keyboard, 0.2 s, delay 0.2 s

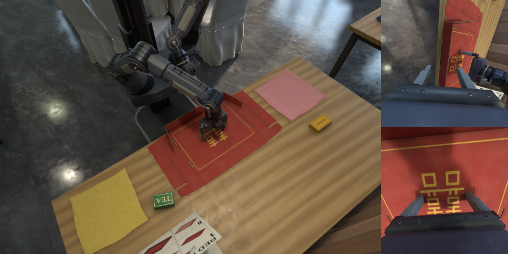R 32 911 568, 0 100 0, 83 0 56, 108. L -43 822 763, 38 74 -55, 42 -67 -61, 66. Base. Camera 1706, -7 83 55, 100 8 0

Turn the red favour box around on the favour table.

R> a8 w8 q7
